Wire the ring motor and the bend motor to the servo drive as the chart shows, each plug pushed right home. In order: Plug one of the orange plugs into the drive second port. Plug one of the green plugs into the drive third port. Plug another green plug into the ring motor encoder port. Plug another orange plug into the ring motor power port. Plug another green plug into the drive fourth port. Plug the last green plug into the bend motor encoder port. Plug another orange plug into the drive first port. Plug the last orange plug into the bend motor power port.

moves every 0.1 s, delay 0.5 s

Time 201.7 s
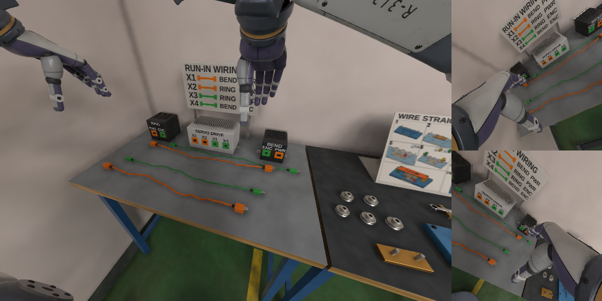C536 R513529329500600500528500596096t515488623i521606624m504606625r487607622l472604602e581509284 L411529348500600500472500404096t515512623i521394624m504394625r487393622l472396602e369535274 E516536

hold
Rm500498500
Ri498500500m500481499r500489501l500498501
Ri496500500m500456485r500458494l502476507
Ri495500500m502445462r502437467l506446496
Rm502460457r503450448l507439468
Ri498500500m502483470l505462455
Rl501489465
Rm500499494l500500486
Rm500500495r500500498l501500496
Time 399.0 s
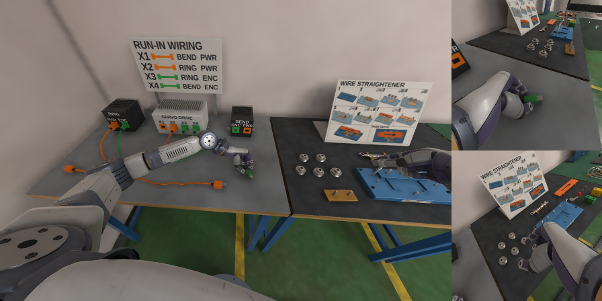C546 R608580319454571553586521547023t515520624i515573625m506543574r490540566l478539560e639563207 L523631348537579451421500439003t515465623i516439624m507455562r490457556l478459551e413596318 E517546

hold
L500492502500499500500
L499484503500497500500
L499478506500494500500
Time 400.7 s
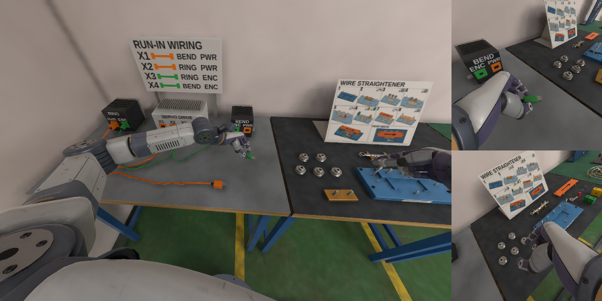C546 R608580319454571553586521547023t515520624i515573625m506543574r490540566l478539560e639563208 L522615359554579472454500411003t515465623i516439624m507455562r490457556l478459551e406581322 E517546

L500499511500482500500
L500499511500482500500
L499500510500482500500
L499500509501483500500e513505503
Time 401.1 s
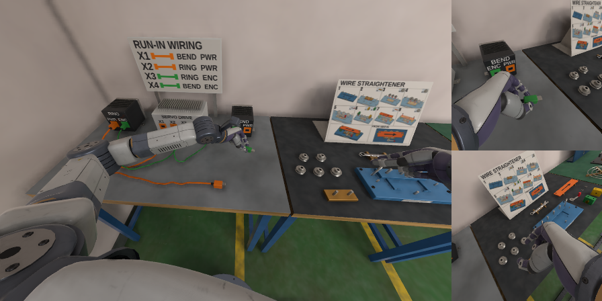C546 R608580319454571553586521547023t515520624i515573625m506543574r490540566l478539560e639563208 L522612365560579486476500403003t515465623i516439624m507455562r490457556l478459551e408582322 E517546

L499501509501483500500
L499501509501483500500
L498502508500483501500
L498501509500483501500
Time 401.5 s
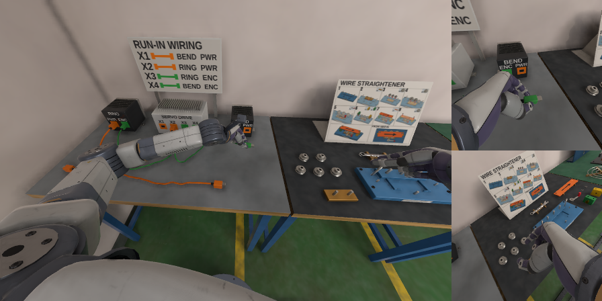C546 R608580319454571553586521547023t515520624i515573625m506543574r490540566l478539560e639563208 L522612371561579501501501400003t515465623i516439624m507455562r490457556l478459551e412586323 E517546

L499501509500483500500
L499501508500483500500
L498500507500483500500
L498500508501483501500e520502505
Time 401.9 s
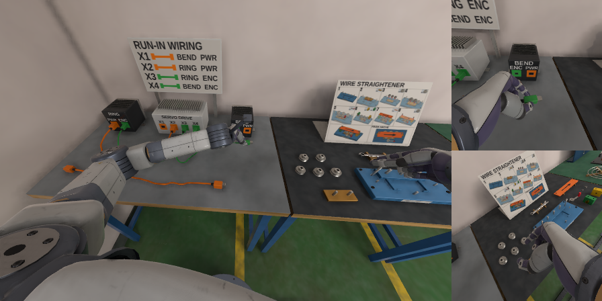C546 R608580319454571553586521547023t515520624i515573625m506543574r490540566l478539560e639563208 L521613375559579516524502403003t515465623i516439624m507455562r490457556l478459551e418589324 E517546

L498501507501484501500
L499501506500486500500
L499501505500488500500
L498501504500490500500
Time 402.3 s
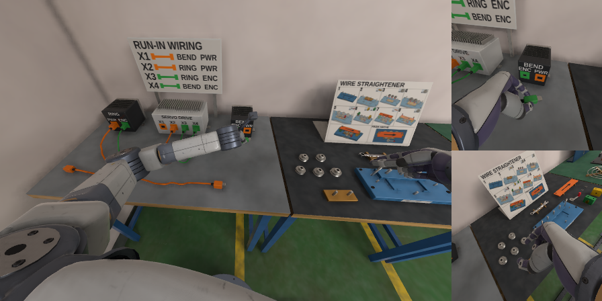C546 R608580319454571553586521547023t515520624i515573625m506543574r490540566l478539560e639563207 L520613379554579529546501411003t515465623i516439624m507455562r490457556l478459551e425592325 E517546

L498501503500492500500
L499501503500494500500
L500501502500496501500
hold
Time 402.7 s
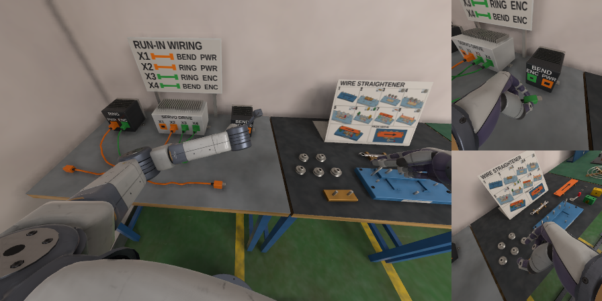C546 R608580319454571553586521547023t515520624i515573625m506543574r490540566l478539560e639563208 L519613382546579540564502423003t515465623i516439624m507455562r490457556l478459551e433593326 E517546

hold
hold
hold
hold
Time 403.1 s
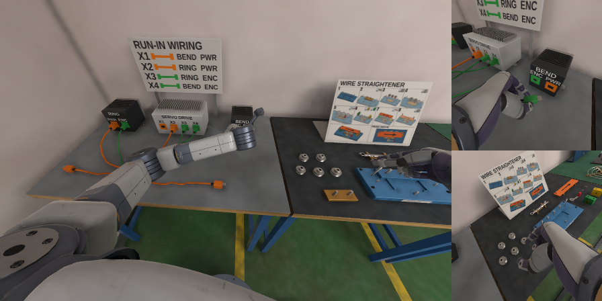C546 R608580319454571553586521547023t515520624i515573625m506543574r490540566l478539560e639563208 L519613383542579545572502430003t515465623i516439624m507455562r490457556l478459551e437594327 E517546

hold
L499501501500497499500
L499501503500492499500
L499502505500488500500e515499502
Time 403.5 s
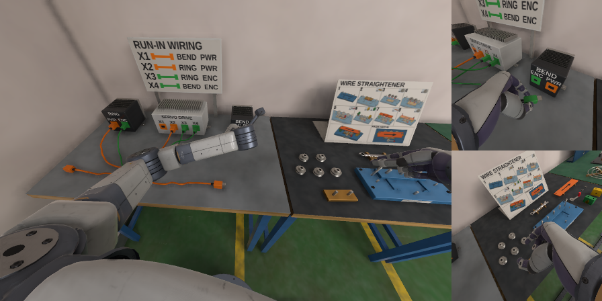C546 R608580319454571553586521547023t515520624i515573625m506543574r490540566l478539560e639563208 L519614384540579545572503431003t515465623i516439624m507455562r490457556l478459551e438594327 E517546

L499503507500485500500
L498504508501484500500
L498505508500483500500
L497504508500483500500
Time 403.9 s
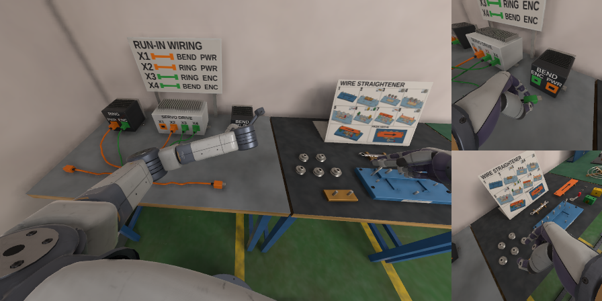C546 R608580319454571553586521547023t515520624i515573625m506543574r490540566l478539560e639563208 L518614384540579547574502433003t515465623i516439624m507455562r490457556l478459551e439594327 E517546

L498504508500483500500
L498504509501483500500
L497504509501484500500
L497505509500484500500e522494500
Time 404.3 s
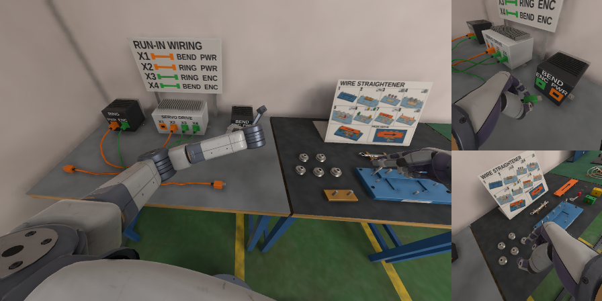C546 R608580319454571553586521547023t515520624i515573625m506543574r490540566l478539560e639563208 L517615387529579554586502450003t515465623i516439624m507455562r490457556l478459551e446595327 E517546

L496505509500483500500
L497506509500484500500
L497506509500485500500e520486503
L497505507500488500500
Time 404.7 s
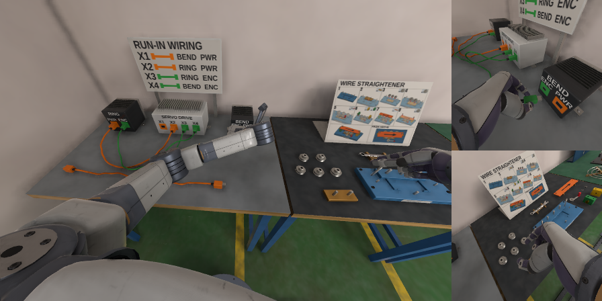C546 R608580319454571553586521547023t515520624i515573625m506543574r490540566l478539560e639563208 L516617391516579560596502472003t515465623i516439624m507455562r490457556l478459551e456595327 E517546

L497503506500491500500
hold
hold
L500500500
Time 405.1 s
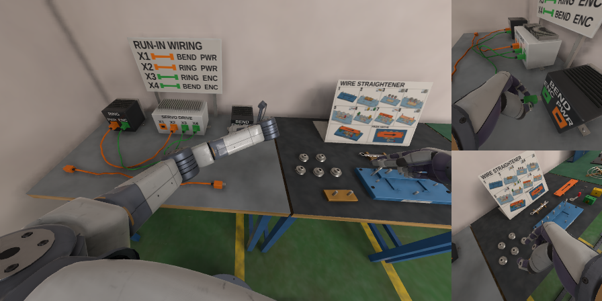C546 R608580319454571553586521547023t515520624i515573625m506543574r490540566l478539560e639563208 L514619395502579562600502494003t515465623i516439624m507455562r490457556l478459551e465593326 E517546

hold
hold
hold
hold
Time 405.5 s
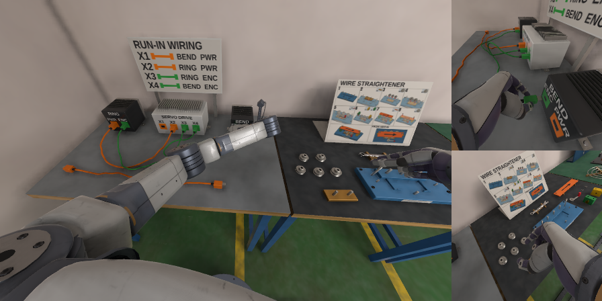C546 R608580319454571553586521547023t515520624i515573625m506543574r490540566l478539560e639563208 L513620397496579562600502504003t515465623i516439624m507455562r490457556l478459551e470589327 E517546

L500500501
L501500502500499499500
L502500502499499499500
L502500503
L501500503499500499500
L500500504499500499500
L500500504
L501500504
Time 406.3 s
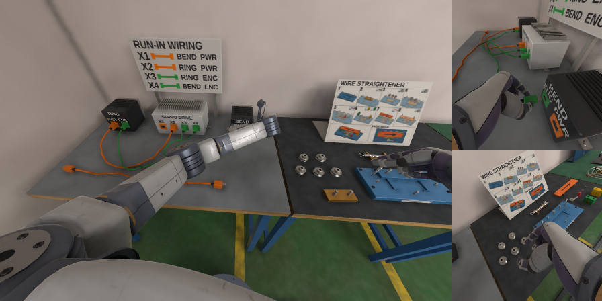C546 R608580319454571553586521547023t515520624i515573625m506543574r490540566l478539560e639563208 L513621397496579562600501505003t515465623i516439624m507455562r490457556l478459551e471589327 E517546

L501500504
L501500504t506468484
L500500504
L500500504
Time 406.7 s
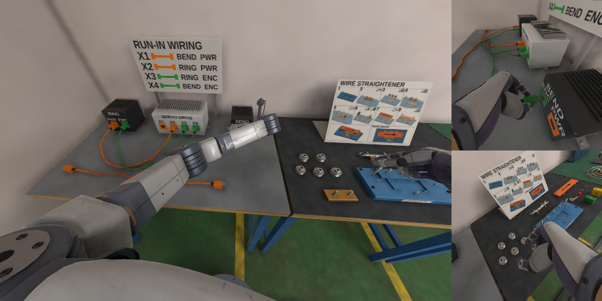C546 R608580319454571553586521547023t515520624i515573625m506543574r490540566l478539560e639563208 L513621398497580560600500505003t515465623i516439624m507455562r490457556l478459551e472588327 E517546

L500500504
L500500504
hold
hold
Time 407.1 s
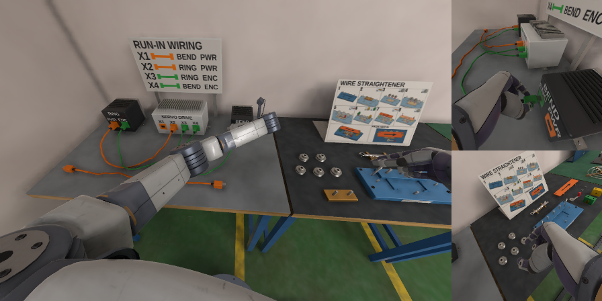C546 R608580319454571553586521547023t515520624i515573625m506543574r490540566l478539560e639563208 L513621400497580560600500505003t515465623i516439624m507455562r490457556l478459551e473587327 E517546

L500500502
hold
hold
L500500503
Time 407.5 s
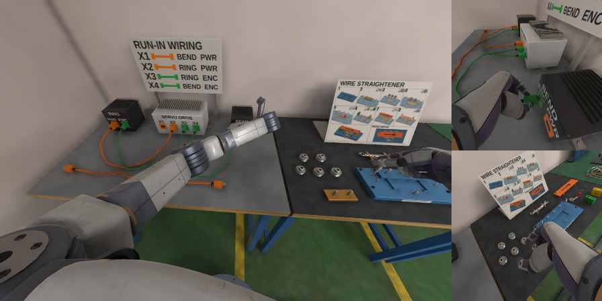C546 R608580319454571553586521547023t515520624i515573625m506543574r490540566l478539560e639563208 L513621401497580560600500505003t515465623i516439624m507455562r490457556l478459551e474586327 E517546

L500500504
L500500505
L500501506
L501501507
L501501507
L501501508
L501501509
